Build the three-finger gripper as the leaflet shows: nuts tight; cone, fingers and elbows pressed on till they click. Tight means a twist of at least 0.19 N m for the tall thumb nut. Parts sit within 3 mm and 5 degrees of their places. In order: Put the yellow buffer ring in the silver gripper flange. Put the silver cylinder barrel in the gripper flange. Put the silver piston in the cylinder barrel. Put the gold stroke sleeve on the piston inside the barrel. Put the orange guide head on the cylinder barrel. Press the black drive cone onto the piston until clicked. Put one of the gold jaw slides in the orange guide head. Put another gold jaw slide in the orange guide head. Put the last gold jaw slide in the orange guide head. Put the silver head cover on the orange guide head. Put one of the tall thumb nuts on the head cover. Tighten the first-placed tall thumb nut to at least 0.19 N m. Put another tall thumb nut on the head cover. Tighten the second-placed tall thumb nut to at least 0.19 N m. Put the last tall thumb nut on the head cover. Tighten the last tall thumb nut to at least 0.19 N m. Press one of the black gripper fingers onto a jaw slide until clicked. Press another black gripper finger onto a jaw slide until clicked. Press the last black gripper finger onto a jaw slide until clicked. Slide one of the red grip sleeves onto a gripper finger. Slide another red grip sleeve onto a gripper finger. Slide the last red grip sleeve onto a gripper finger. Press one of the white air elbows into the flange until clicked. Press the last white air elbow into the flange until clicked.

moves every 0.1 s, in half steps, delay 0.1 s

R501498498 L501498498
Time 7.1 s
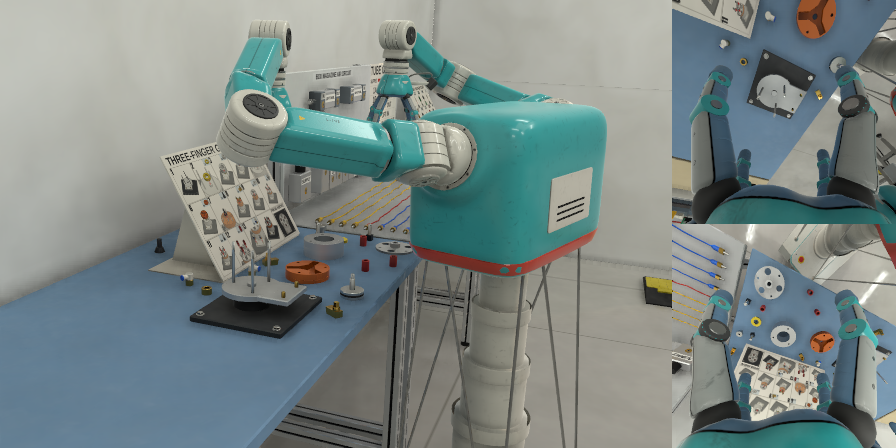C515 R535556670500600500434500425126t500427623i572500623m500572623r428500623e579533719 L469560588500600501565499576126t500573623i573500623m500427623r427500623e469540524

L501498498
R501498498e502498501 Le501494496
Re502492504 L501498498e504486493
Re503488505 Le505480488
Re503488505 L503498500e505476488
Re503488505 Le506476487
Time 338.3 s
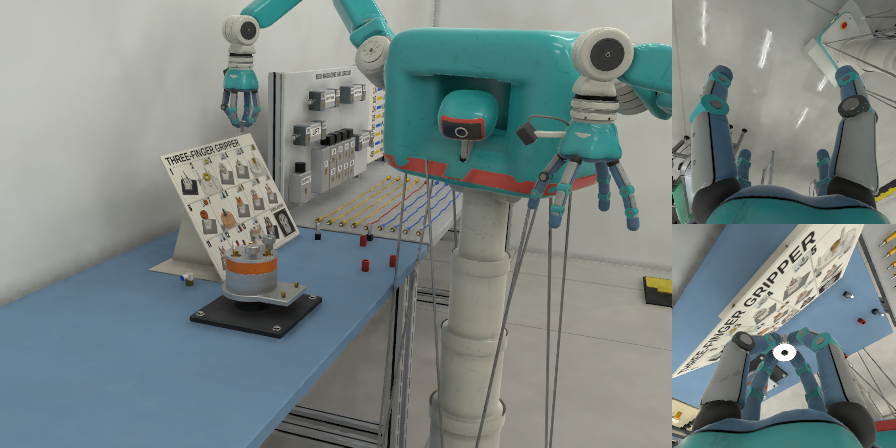C515 R444557671498600501597502476017t500486622i515500623m500516622r485500623e497466706 L588560485500600500429500570126t500573623i573500623m500427623r427500623e658521484

R511532380498436499500
R511532380500436500500
R510532382500438500500
R508530380498438499500
R508530380497438500500
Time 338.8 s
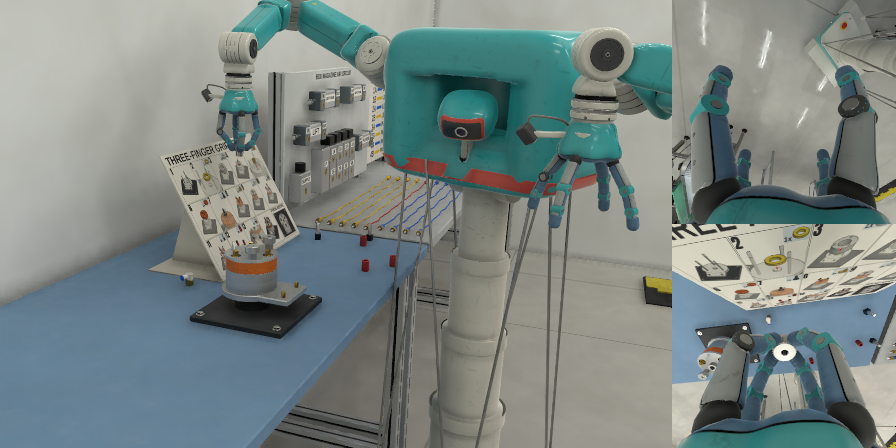C515 R446567635499600501592500540017t500486622i515500623m500516622r485500623e467497702 L588560486500600500429500570126t500573623i573500623m500427623r427500623e658521484

R511532377499436502500
R512532379500438500500
R514536380500438500500
R514540383502440501500
R514548386503444503500
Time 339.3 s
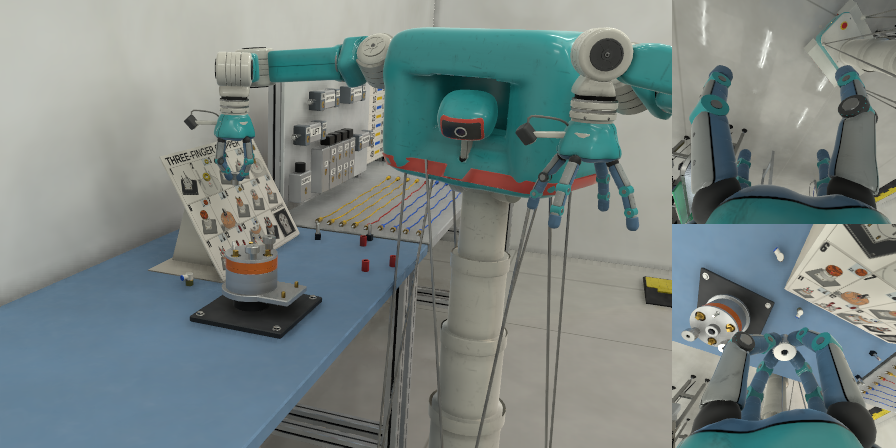C515 R449577606499600501559500580017t500486622i515500623m500516622r485500623e452525681 L588560485500600500429500570126t500573623i573500623m500427623r427500623e658521484

R515552391503446503500
R514552401503452503500
R512546415503460503500
R510532440503470503500
R506518463502482501500
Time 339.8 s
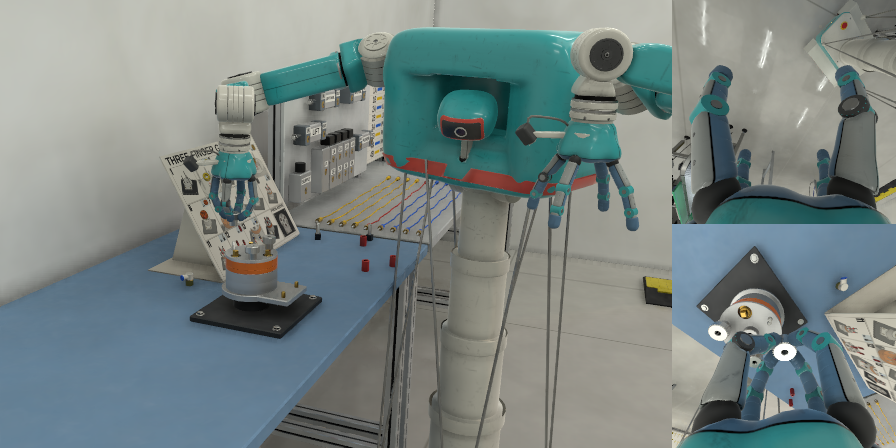C515 R452591579496600504519496598017t500486622i515500623m500516622r485500623e450538651 L588560485500600500429500570126t500573623i573500623m500427623r427500623e658521484

R503506484500492500500
R503498497
R502494501499500502500
hold
hold
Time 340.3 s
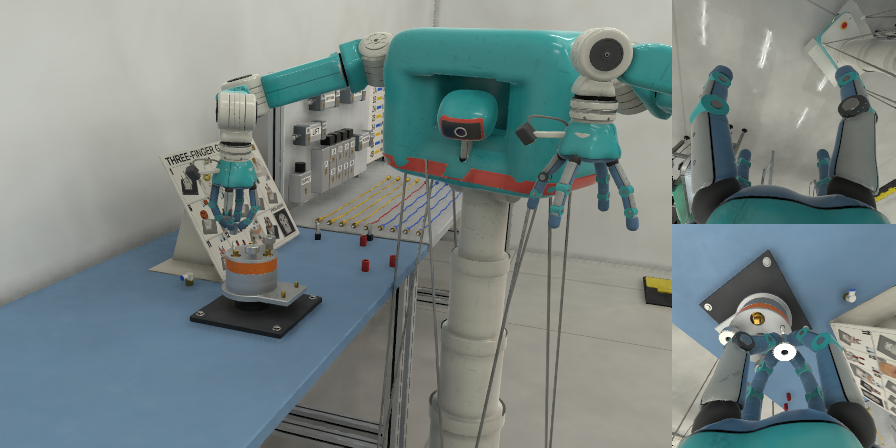C515 R452592576495600505514496599017t500486622i515500623m500516622r485500623e451540646 L588560485500600500429500570126t500573623i573500623m500427623r427500623e658521484

R500502500498502499500
R500506500498502496500
R500510500
R500510500
R502510501
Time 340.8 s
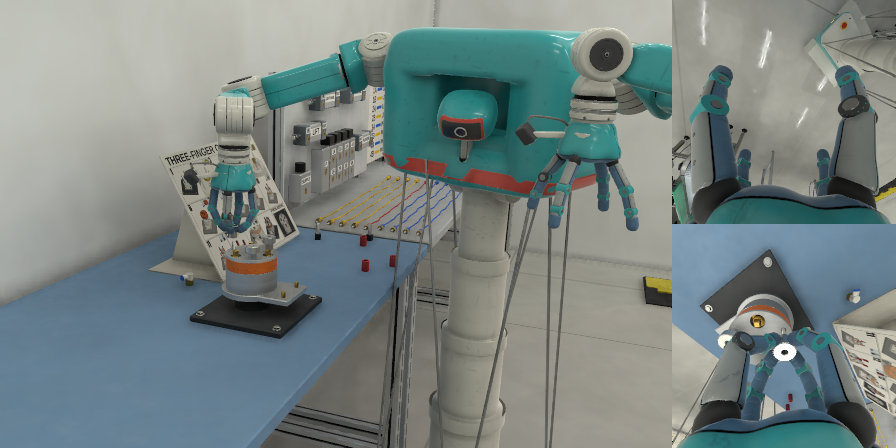C515 R452595576497600504514497599017t500486622i515500623m500516622r485500623e451541646 L588560485500600500429500570126t500573623i573500623m500427623r427500623e658521484

R502508501
R502506501
R502504501
R502502501
hold
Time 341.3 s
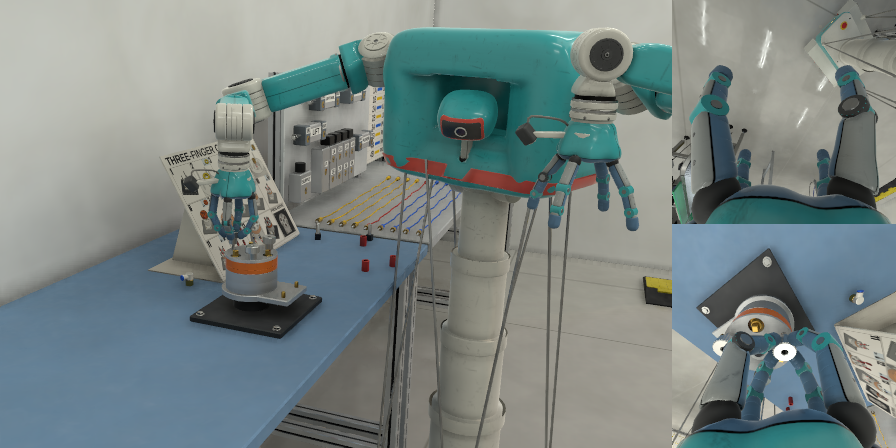C515 R452598576497600504514497599017t500486622i515500623m500516622r485500623e452542646 L588560485500600500429500570126t500573623i573500623m500427623r427500623e658521484

hold
hold
R502500501
R502504501t500523485i467499475m499469478r533499475
R502506501
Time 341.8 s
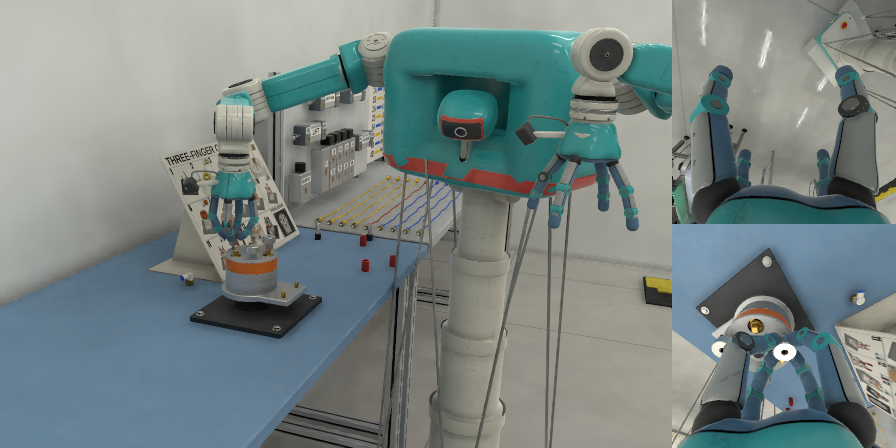C515 R452598576497600504514497599017t500486622i515500623m500516622r485500623e452542646 L588560485500600500429500570126t500573623i573500623m500427623r427500623e658521484

R500504500
Ri467499475m499469478r533499475
Ri467499474m499469477r533499475
Ri467499474m499469477r533499475
Ri467499474m499469477r533499475
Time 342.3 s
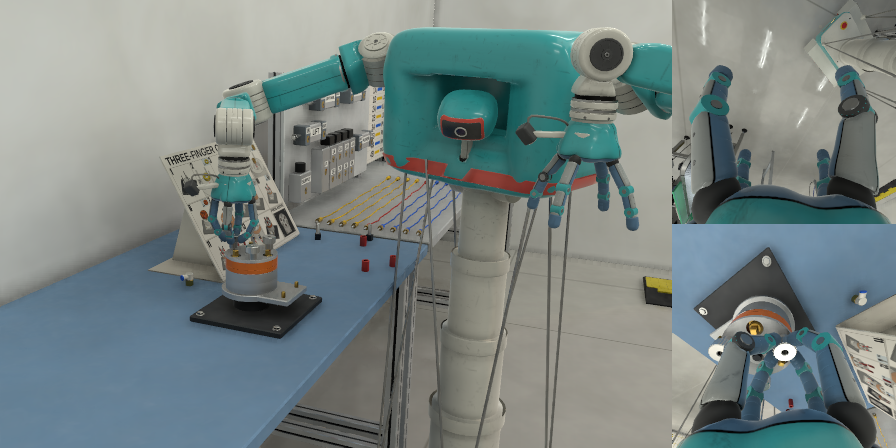C515 R452599576497600504514497599017t500487622i515500623m500516622r485500622e452543646 L588560485500600500429500570126t500573623i573500623m500427623r427500623e658521484

R500498500499510502500i467499475m499469478r533499475
R500498500499550502500i467499475m499469478r533499475
R502498501497594503500i467499474m499469477r533499475
R502498501496618505500i467499474m499469477r533499475
R500498503496622505500i467499475m499469478r533499476
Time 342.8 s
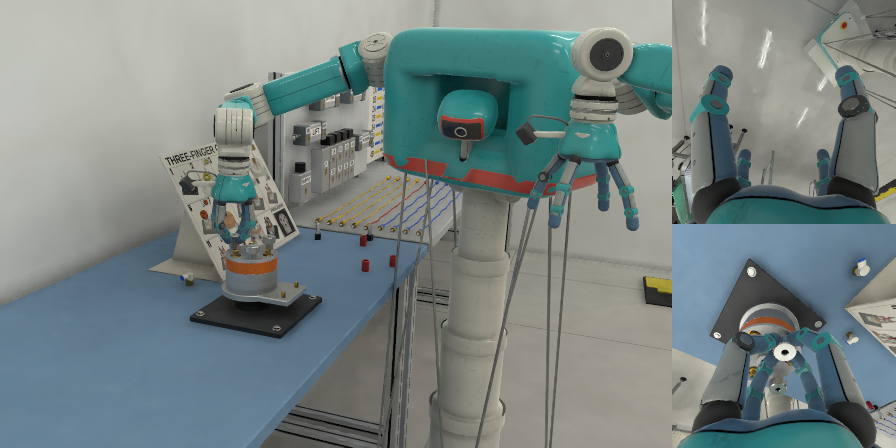C515 R452599576497600504558499582017t500486622i515500623m500516622r485500622e453545646 L588560485500600500429500570126t500573623i573500623m500427623r427500623e658521484

R502498501496620505500i467499475m499469478r533499476
R502498501499622504500i467499475m499469478r533499476
R503498503497624503500i467499475m499469478r533499476
R503498503496622505500i467499475m499469478r533499476
R503498503496622505500i467499474m499469478r533499475
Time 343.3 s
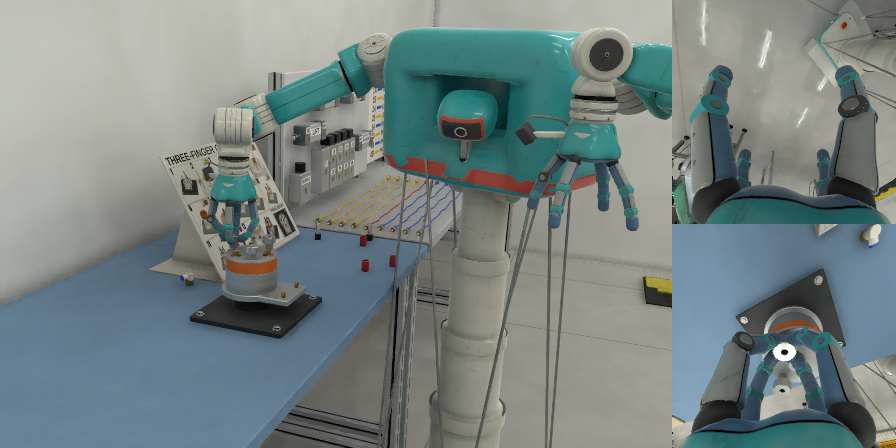C515 R452600576497600503596504473017t500486622i515500623m500516622r485500622e456552647 L588560485500600500429500570126t500573623i573500623m500427623r427500623e658521484

R503498503499622504500i467499474m499469478r533499475
R504498501499622504500i467499474m499469478r533499475e505510497
R504498501496622505500i467499474m499469478r533499475e498498499
R504498501496622505500i467499475m499470479r533499475e499498502
R504498498496622505500i467498475m499470478r533498475e498496499
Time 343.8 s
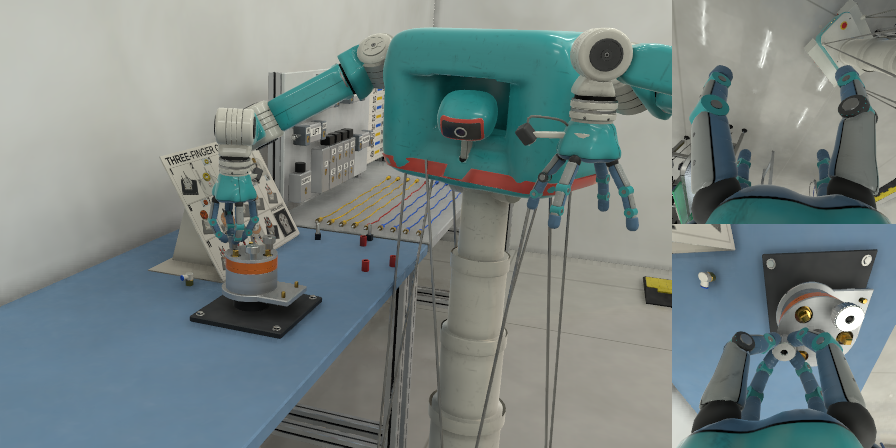C515 R452600577497600503517504401017t500486622i514500622m500516622r484500622e457555647 L588560485500600500429500570126t500573623i573500623m500427623r427500623e658521484

R504498498497622503500i468498475m499469478r533498475e497496497
R504498498497622503500i468498475m499470479r533498475e500500497
R504498498496622505500i468498475m499470478r533498475e503502497
R503498497498622506500i468498476m499470479r533498475e503504497
R503498497496620505500i468498476m499470479r533498475e500500497
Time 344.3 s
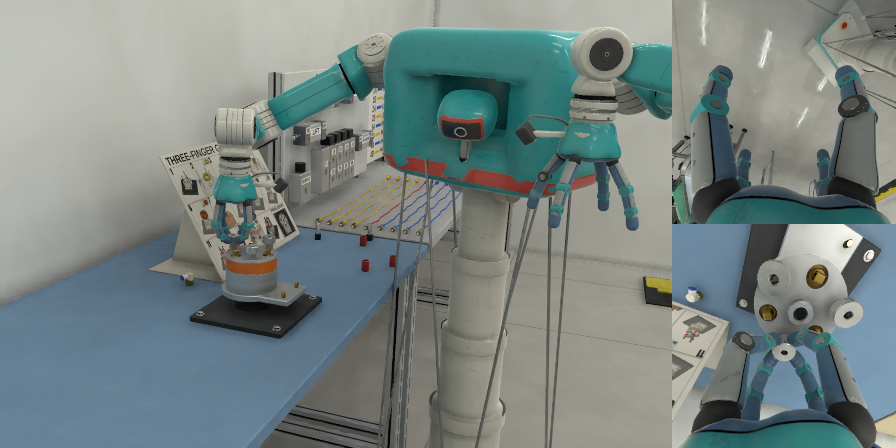C515 R453600576497600504425500434017t500486622i514500622m500516622r484500623e457555646 L588560485500600500429500570126t500573623i573500623m500427623r427500623e658521484

R503498497496622505500i468498476m499469479r534498475e503504497
R500498497496622505500i468498476m498469478r534498475e501500496
R500498497496622505500i468498476m498469478r534498474e503504497
R500498497496620505500i468498476m498469478r534498474e500498497
R498498499497622503500i468498476m498469478r534498474
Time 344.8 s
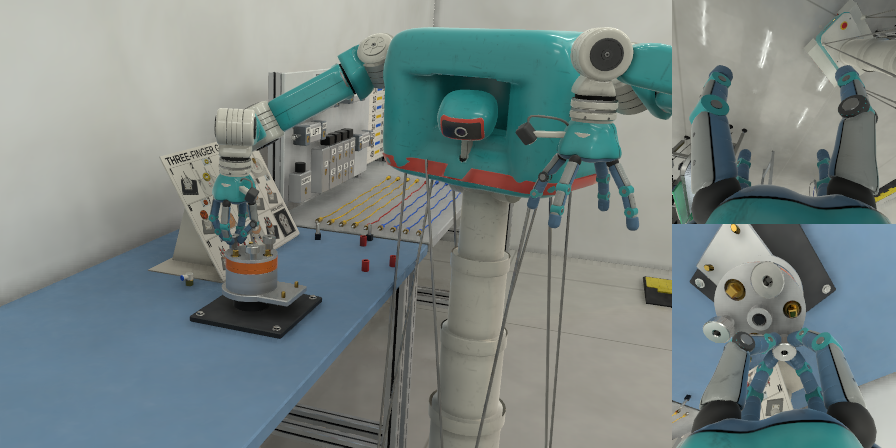C515 R452600576497600504413495549017t500487622i514500622m500516622r484500623e458555646 L588560486500600500429500570126t500573623i573500623m500427623r427500623e658521484

R498498499496622505500i468498476m498469478r534498475e511518496
R498498499496614505500i468498476m498469478r534498474
R498498499497572503500i468498476m498469478r534498474
Ri468498476m498469478r534498475
R500498500502504501500i468498476m498469478r534498475
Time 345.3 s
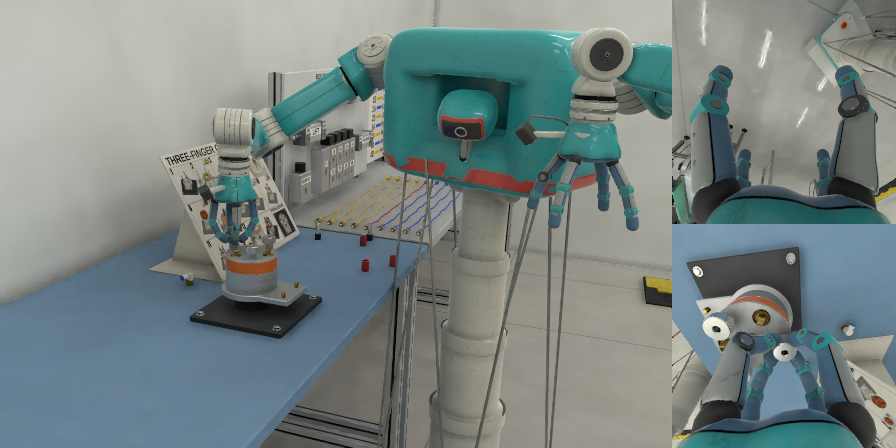C515 R452600576497600503471496596017t500487622i514500622m500516622r484500623e460559645 L588560486500600500429500570126t500573623i573500623m500427623r427500623e658521484

Ri468498476m498469478r534498475
Ri468498476m498469478r534498475
Rt500518489i474498483m498475484r527498482
R500498500500498500500t500506497i490499496m499491496r510499496
R500498500500496500500t500499500i501500500m500501500r499500500
R500498500500490500500t500498500i502500500m500502500r498500500
R500498500500476500500t500497500i503500500m500502500r497500500
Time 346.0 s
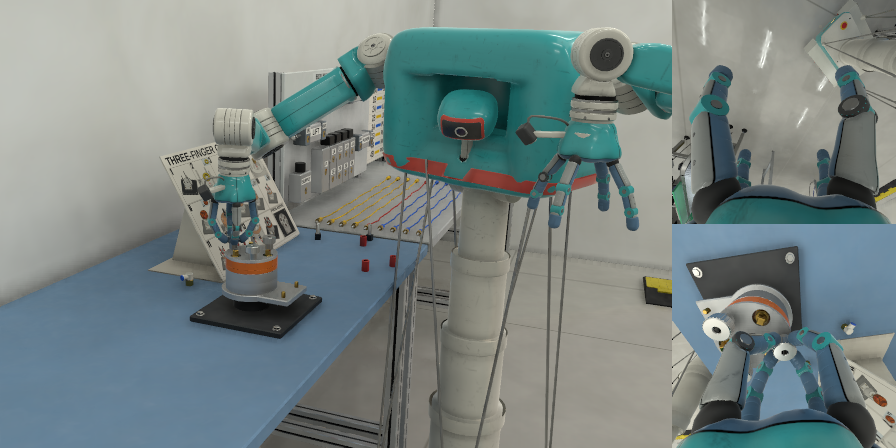C515 R452600576497600504471495596019t500485623i516500623m500518622r483500623e460559645 L588560485500600500429500570126t500573623i573500623m500427623r427500623e658521484

R500498500501438498500t500496500i503500500m500503500r497500500
R500496500503402497500t500490500i510500500m500510500r490500500
R500496500501384496500t500491500i509500500m500511500r492500500
R502496501501382496500m500506500
R500494503501380496500m500501500
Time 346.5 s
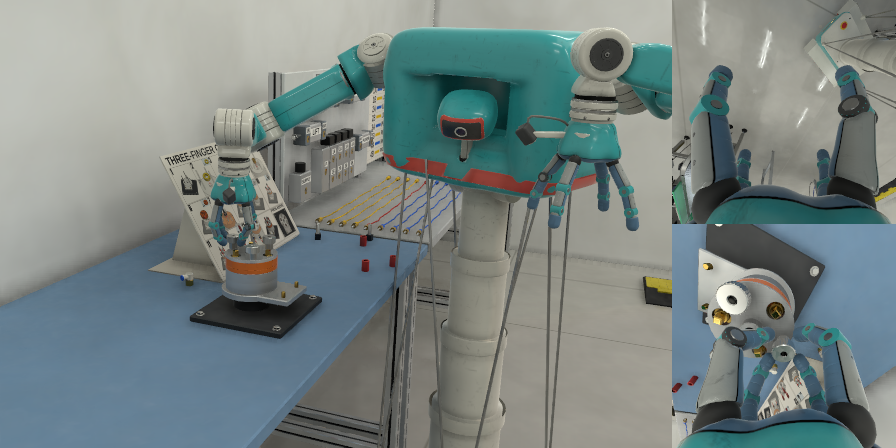C515 R452600576497600503413496549040t500475623i525500623m500528623r474500623e457554646 L588560485500600500429500570126t500573623i573500623m500427623r427500623e658521484

R502494501501380496500e483468504
R502496501503382497500
R502496501503382497500
R502496501501380496500t500499501
R502496501501380496500m500499501
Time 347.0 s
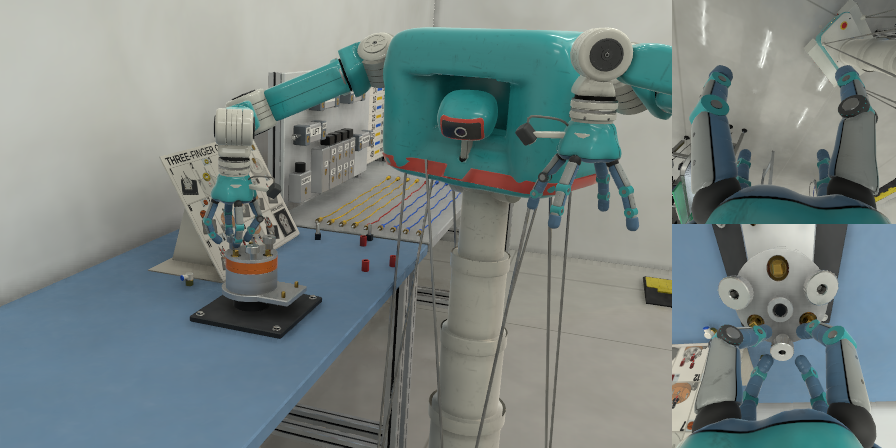C515 R452600576497600503411499454041t500474623i527500623m500528623r473500623e454548646 L588560485500600500429500570126t500573623i573500623m500427623r427500623e658521484

R502494501500382497500
R502496501501380498500
R502496501501380498500
R502496501503380497500
R502496501501382496500
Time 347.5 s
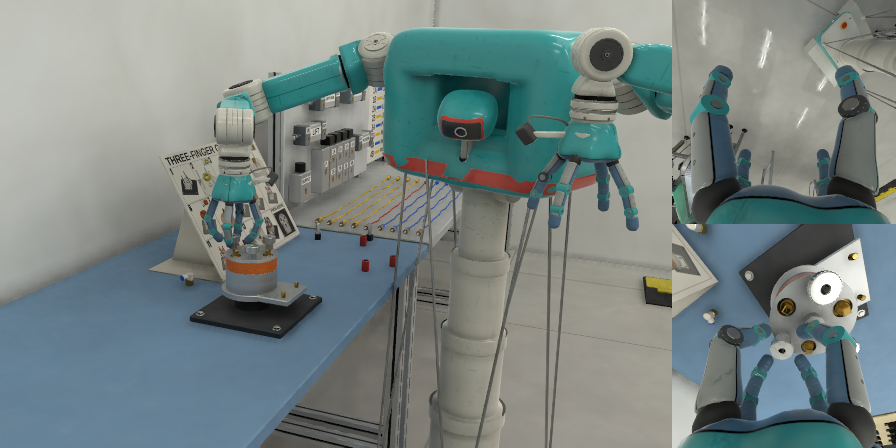C515 R452599576497600502501502400041t500473624i527500623m500527623r473500623e452542647 L588560485500600500429500570126t500573623i573500623m500427623r427500623e658521484

R502494501500380497500
R502496501500380497500
R502496501501382498500
R500494500500382500500
R502496501498380499500
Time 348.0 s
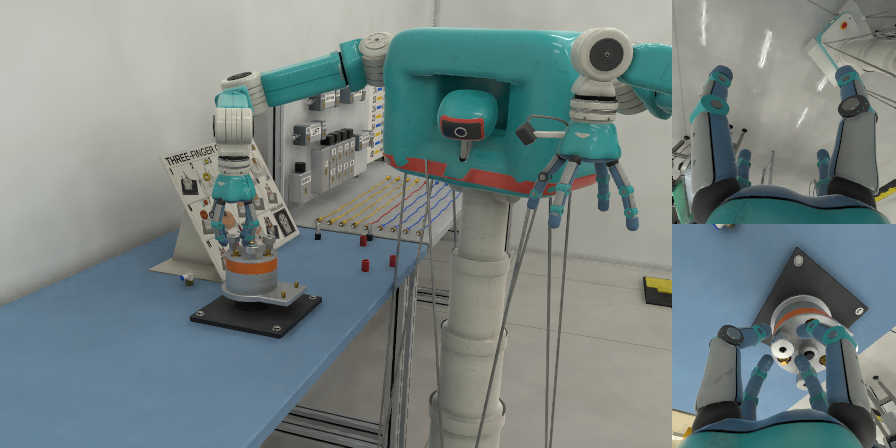C515 R452599576498600501594502465041t500473624i527500623m500527624r473500623e450537647 L588560485500600500429500570126t500573623i573500623m500427623r427500623e658521484

R500496503500380497500e494478500
R500496503500380500500
R502496501500380500500
R502496501500380500500
R502496501498380499500
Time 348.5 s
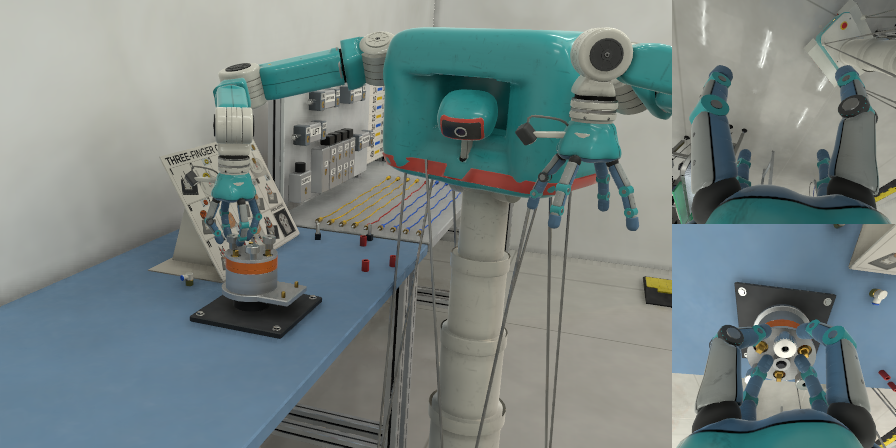C515 R452599576499600501573501569041t500473624i527500623m500527624r473500623e449533647 L588560485500600500429500570126t500573623i573500623m500427623r427500623e658521484

R502496501498390499500
R502496501500430500500
R502494501500474500500
R502496501
R500496500500500500500
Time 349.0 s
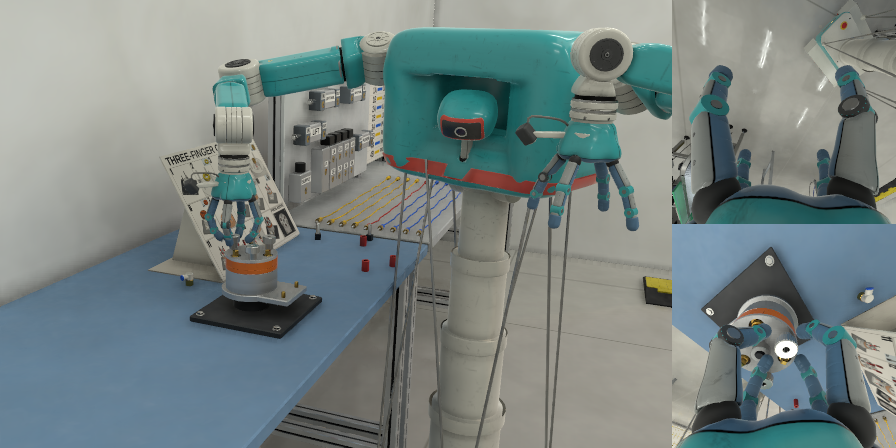C515 R452599576499600500517500599041t500473624i527500623m500527624r473500623e449532647 L588560485500600500429500570126t500573623i573500623m500427623r427500623e658521484

hold
R502496501t500505500i496500500m500495500r505500500
Rt500506500i495500500m500494500
Rt500506500m500494500r505500500
Rt500506500i495500500m500494500r506500500
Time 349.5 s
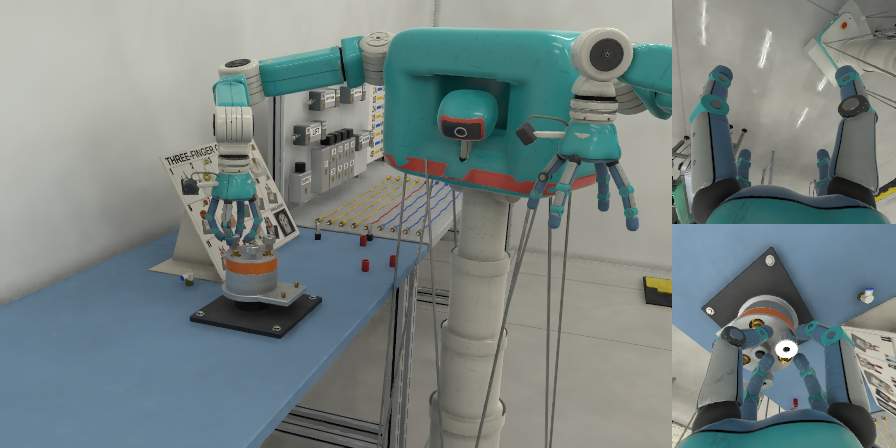C515 R452599576499600500517500599034t500476624i524500623m500524624r476500623e449532647 L588560485500600500429500570126t500573623i573500623m500427623r427500623e658521484

Rt500506500i495500500m500494500r506500500
Rt500506500i495500500m500494500r506500500
Rt500506500i497500500m500493500r506500500
Rt500501499i500500499m500499499r506500500
R502498501500508500500r506500500
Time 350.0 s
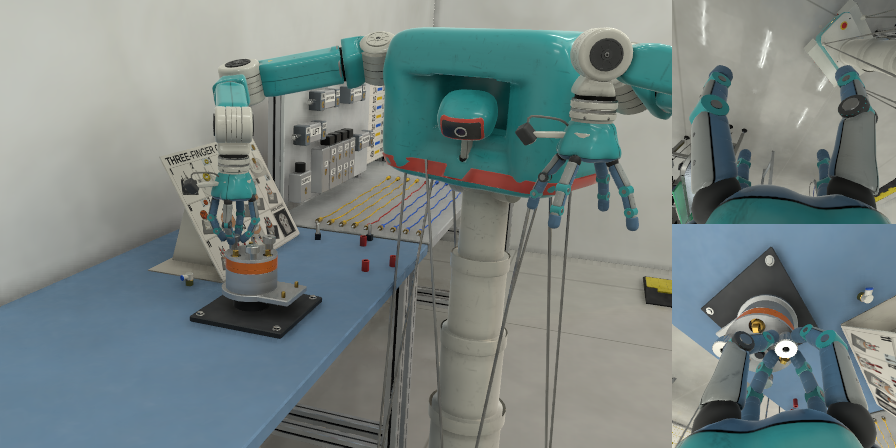C515 R452599576499600500517500599021t500484624i520500624m500518625r483500624e449532647 L588560485500600500429500570126t500573623i573500623m500427623r427500623e658521484

R500498500500548500500t500508496i491500496m500488495r508500496
R499498502500594500500t500518491i477500489m500475487r520500487
R500496503500616500500t500525486i468500480m500466478r529500478
R500496503500620500500
R502496501500620500500t500526483i468500478m500465474r530500476
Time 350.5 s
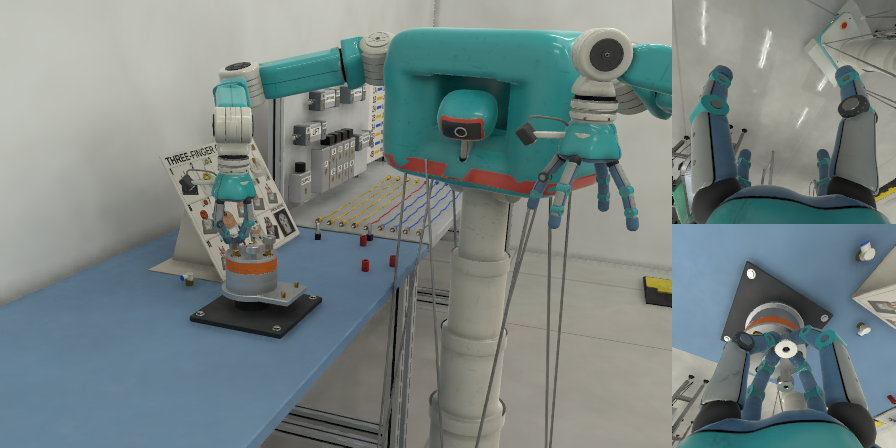C515 R452599576499600500568501574018t500485623i518500622m500516623r487500623e449534647 L588560485500600500429500570126t500573623i573500623m500427623r427500623e658521484

R503496503500620500500t500526482i467500477m500464473r532500475e502506501
R503496503500620500500
R505496504500620500500
R506496502500622500500
R506494502500622500500
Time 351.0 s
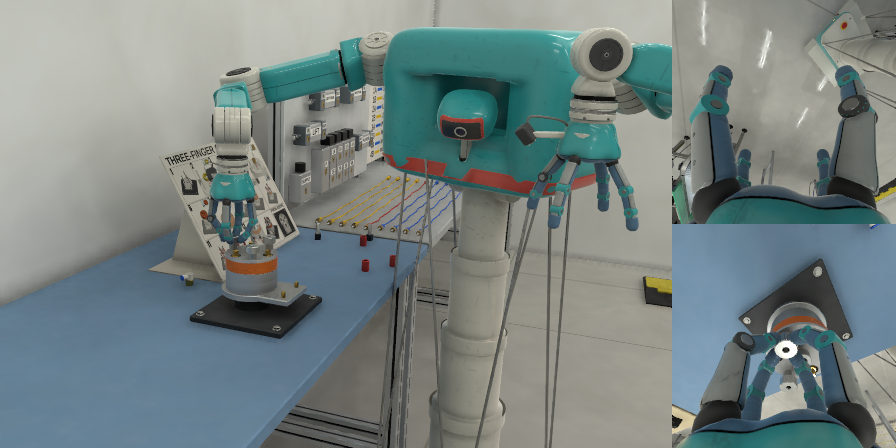C515 R452599576499600500596501472017t500486623i517500622m500516623r487500623e450536648 L587560485500600500429500570126t500573623i573500623m500427623r427500623e658521484

R507494501498620499500
R507496501498620499500
R508494499498620499500
R507494498498618499500e504514498
R508494497498620499500
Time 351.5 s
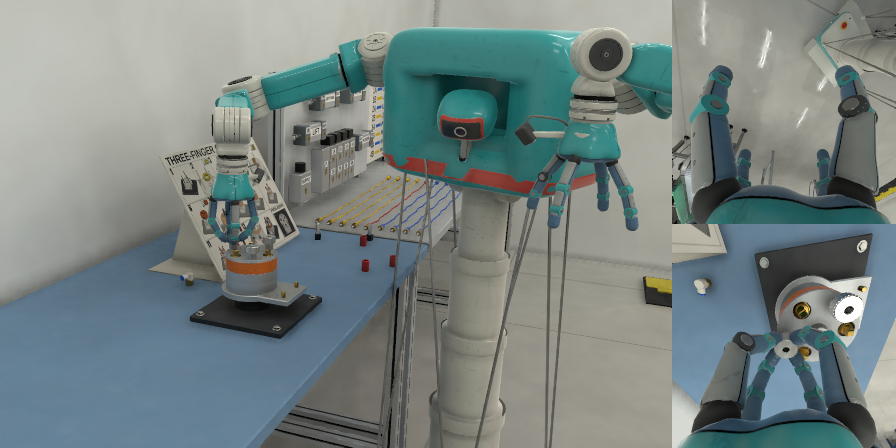C515 R451599576498600500517500401017t500486623i517500622m500516623r487500623e451541648 L587560485500600500429500570126t500573623i573500623m500427623r427500623e658521484

R508494497498620499500
R507494495498618499500
R505494494498620499500
R505494494497620500500
R502494494497620500500
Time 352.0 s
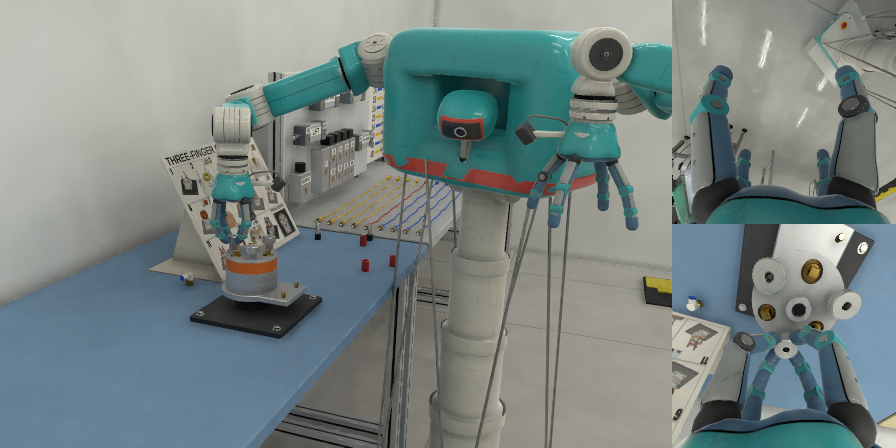C515 R452599577499600501419500441017t500486623i517500622m500516623r487500623e453547649 L588560486500600500429500570126t500573623i573500623m500427623r427500623e658521484

R502494494497620500500e508518497
R502494494500620500500
R500494494500620500500
R500494494497620500500m501464473r532500474
R498494496499622502500
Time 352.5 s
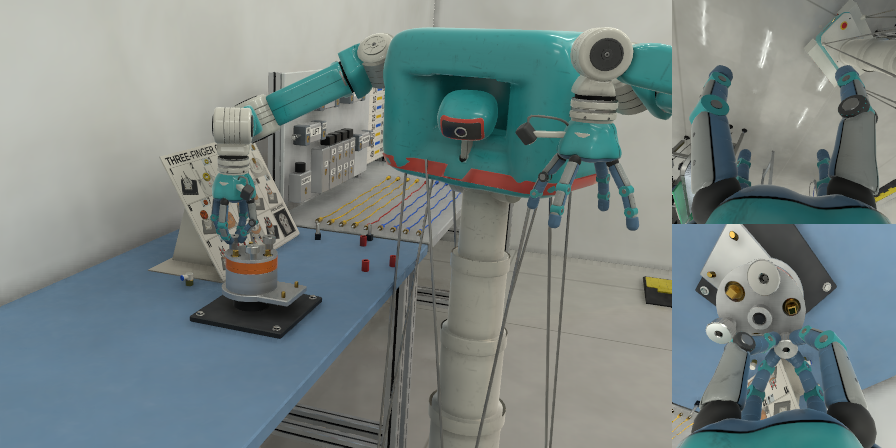C515 R453599577500600501411499545017t500486623i517500622m500516623r487500623e456553648 L588560486500600500429500570126t500573623i573500623m500427623r427500623e658521484

R497494497499612502500
R497494497499572502500
hold
hold
R497494500499500502500
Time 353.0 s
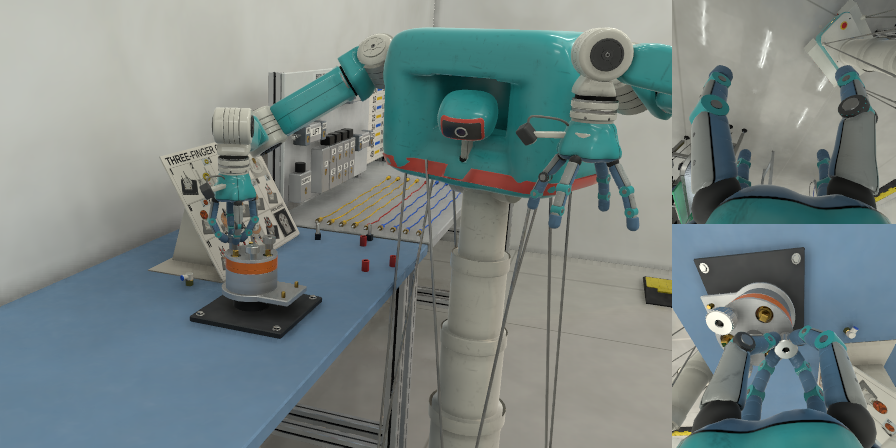C515 R453600576500600500467500595017t500486623i517500622m500516623r487500623e459559647 L588560485500600500429500570126t500573623i573500623m500427623r427500623e658521484

hold
Rt500520488i474499485m501471482r526500482
R496494499500498500500t500507496i490500496m500489495r510500495
R496494499500494500500t500499500i501500500m500501500r499500500
R498494499499488502500t500498500i502500500m500502500r498500500
R498496499499476502500t500497500i503500500m500503500r498500500e492488503
R498496499499440502500t500497499i504500499m500503499r497500499
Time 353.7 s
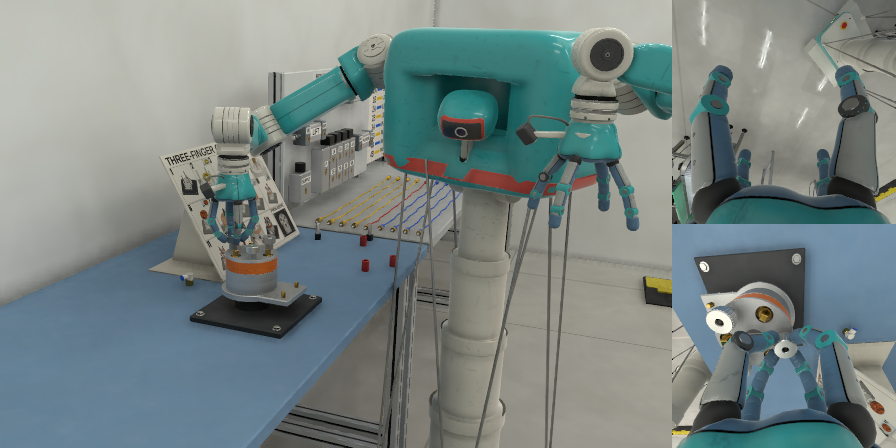C515 R453599576499600500462500593022t500483624i519500623m500519624r484500624e459557647 L588560485500600500429500570126t500573623i573500623m500427623r427500623e658521484

R500496500500402500500t500490500i510500500m500510499r489500499
R502496501500384500500t500491500i507500501m500509499r488500499
R502496501500382500500i504500501m500506500
R502496501500382500500m500502500r497500500
R502496501500382500500
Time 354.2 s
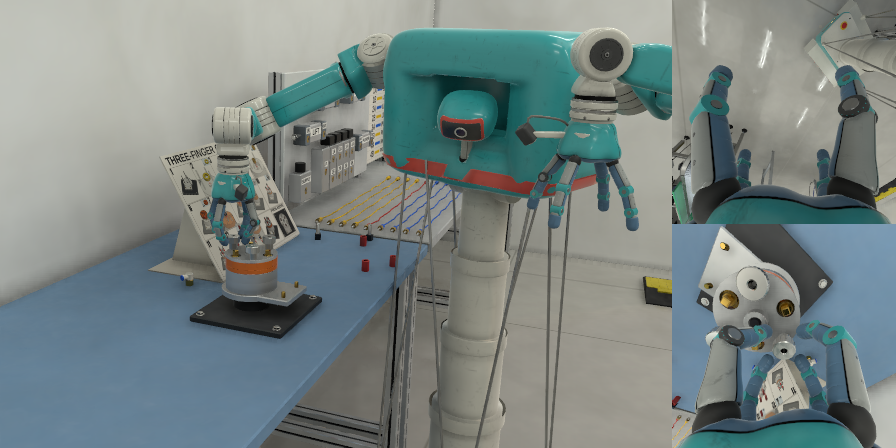C515 R452599576499600500403499525041t500473623i527500623m500527623r472500623e455551648 L588560485500600500429500570126t500573623i573500623m500427623r427500623e658521484

R502496501500382500500
R500496500500380500500
R502496501500380500500e489472501
R503496500500380500500
R502496501500382500500
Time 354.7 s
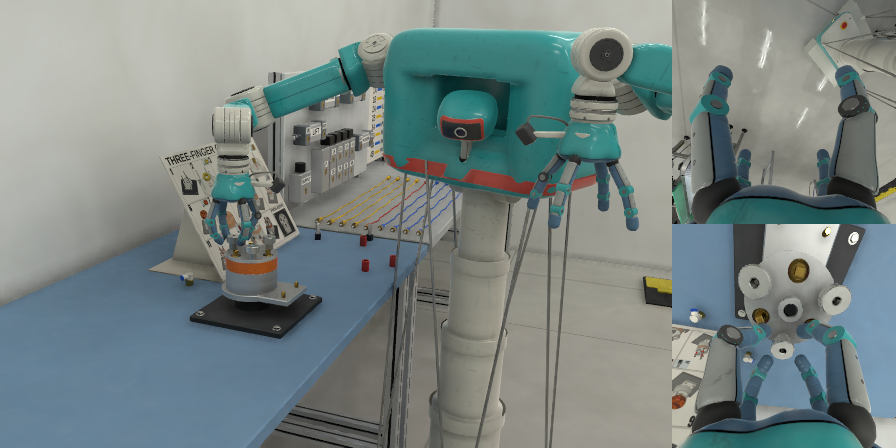C515 R452599576499600500426499433042t500473623i527500623m500527623r472500623e453546648 L588560485500600500429500570126t500573623i573500623m500427623r427500623e658521484

R502498501500382500500
R502496501500382500500
R500496500500382500500
R500496500500382500500
R502496501500382500500
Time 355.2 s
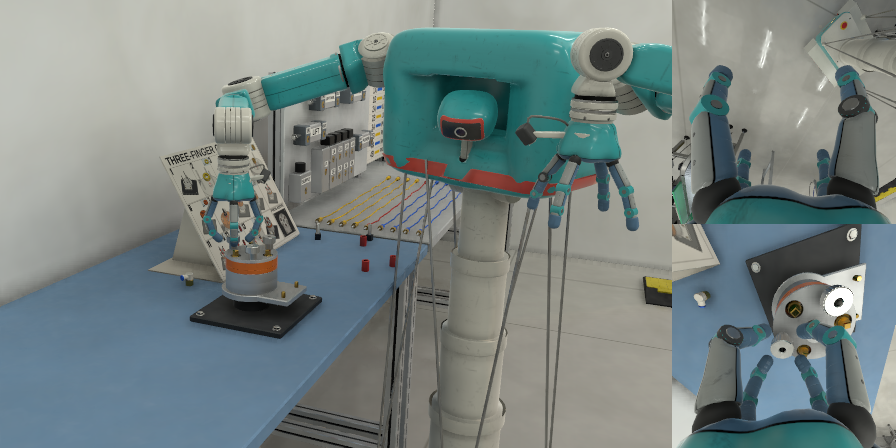C515 R452599576499600500525500403042t500473623i527500623m500527623r472500623e451541648 L588560485500600500429500570126t500573623i573500623m500427623r427500623e658521484

R502496501500380500500
R502496501500380500500
R502496501500380500500
R502498501499382502500
R502496501499382502500
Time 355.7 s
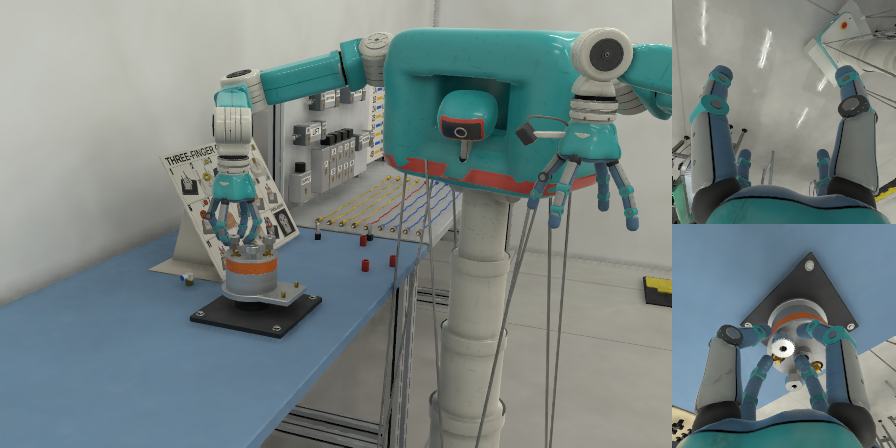C515 R452599576500600500598501479042t500473623i527500623m500527623r472500623e450537647 L588560485500600500429500570126t500573623i573500623m500427623r427500623e658521484

R502496501500382500500e495480496
R502496501500382500500
R500496500500382500500
R502496501500382500500
R502496501500390500500
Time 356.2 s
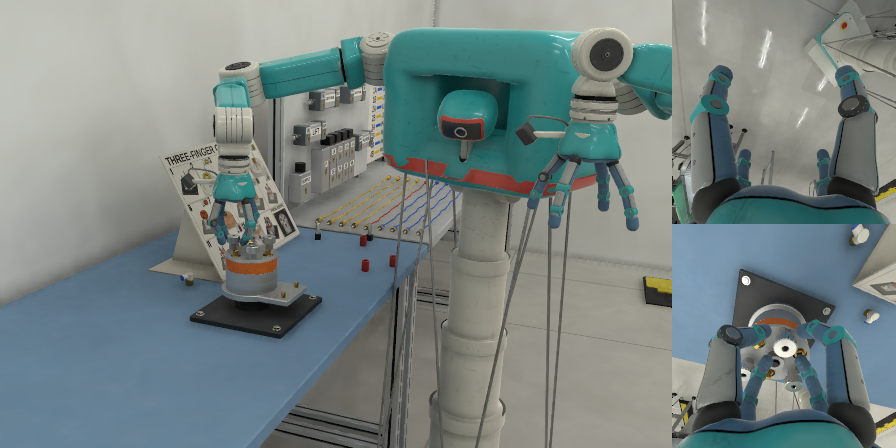C515 R452599576499600500555500583042t500473623i527500623m500527623r472500623e449532647 L588560485500600500429500570126t500573623i573500623m500427623r427500623e658521484

R502496501500430500500
R499498502500472500500
hold
R502496501
Rt500505500i496500500m500496500r503500501
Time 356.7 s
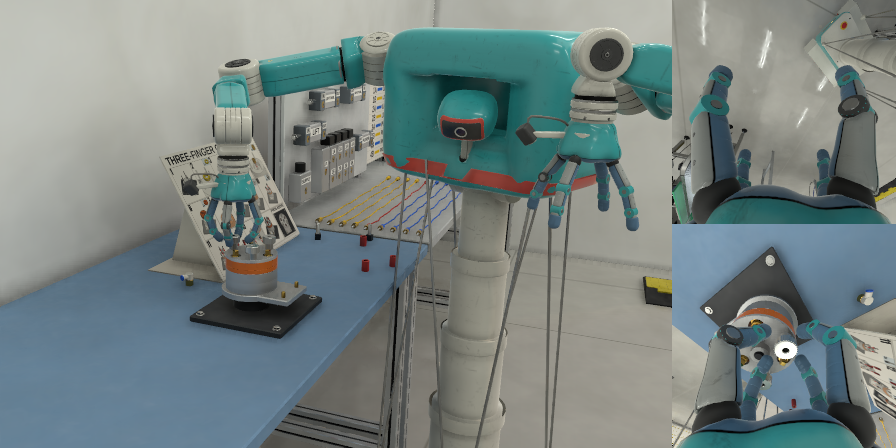C515 R452599576499600500516500599042t500473623i527500623m500527623r472500623e449532647 L588560485500600500429500570126t500573623i573500623m500427623r427500623e658521484

Ri495500500m500495500r504500501
Rt500505500i495500500m500495500r505500500
Rt500505500i495500500m500495500r506500500
Rt500505500i495500500m500495500r506500500
Rt500505500i495500500m500495500r506500500
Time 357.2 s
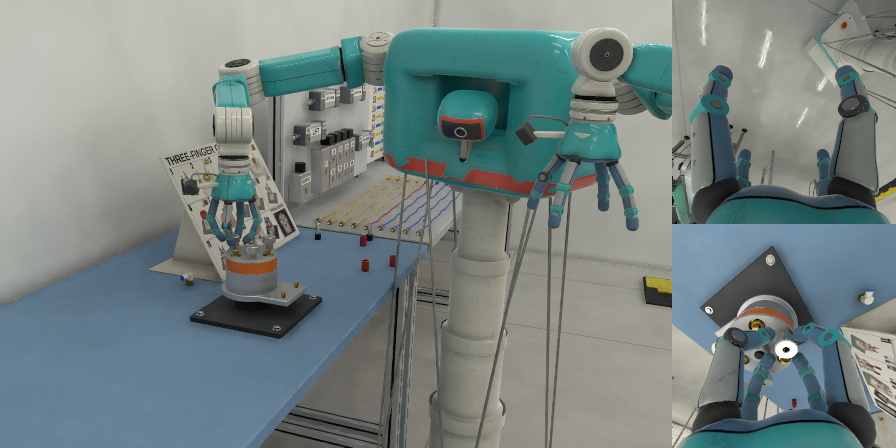C515 R452599576499600500516500599030t500479623i522500623m500522623r477500623e449532647 L588560485500600500429500570126t500573623i573500623m500427623r427500623e658521484

Rt500505500i494500500m500495500r506500500
Rt500505500i500500499m500497500r506500500
Rt500501499i500500499m500500499r506500499
Rt500502499i495500499m500496499r503500499
Rt500511494i481500492m500482492r515500492
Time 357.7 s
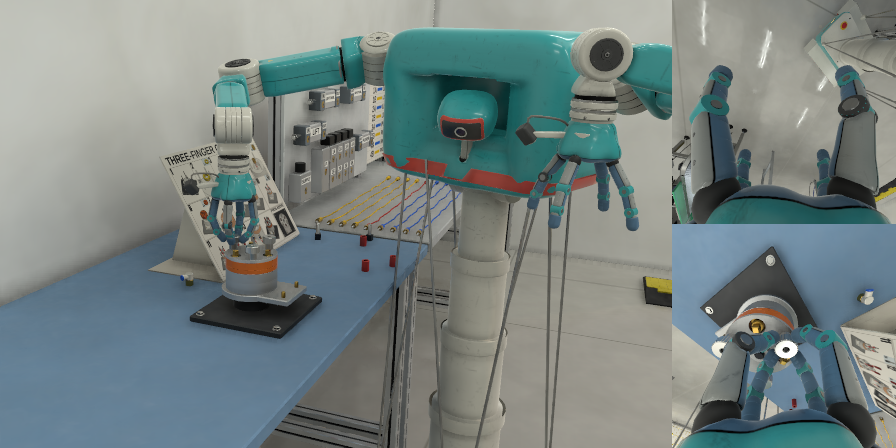C515 R452599576499600500516500599022t500484623i520500624m500519624r485500624e449532647 L588560485500600500429500570126t500573623i573500623m500427623r427500623e658521484

Rt500519490i471500484m500473484r524500484
R502498501500508500500t500519489i471500482m500472483r525500483
R500496503500550500500m500472482
R500496503500594500500t500518489i469500480m500470481r525500483
R500496503500616500500t500520487i467500478m501469479r527500481
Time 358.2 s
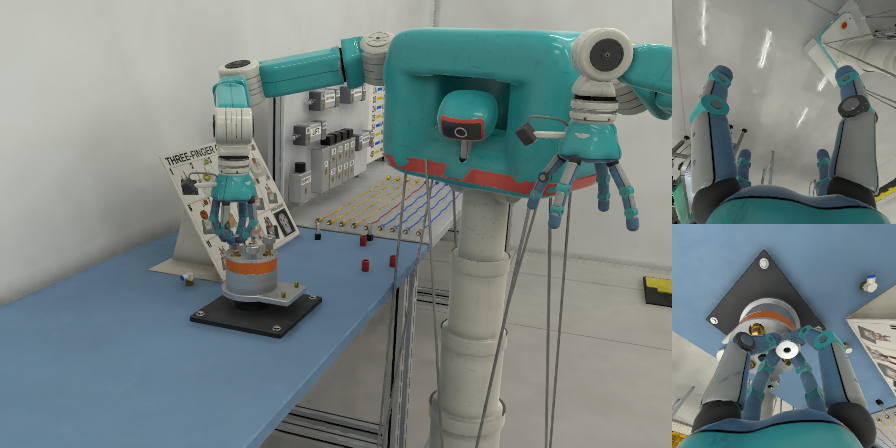C515 R452599576499600500549501587017t500487623i518500623m500517623r487500622e449533647 L588560485500600500429500570126t500573623i573500623m500427623r427500623e658521484

R502496504500622500500t500522485i465500474m501466475r529500478
R502496504500624500500i463500473m501465474r531500477e502508504
R503496505500622500500t500522485m501465474
R506496505500622500500i464500473m501465474
R507496504498620499500i464500474m501465474
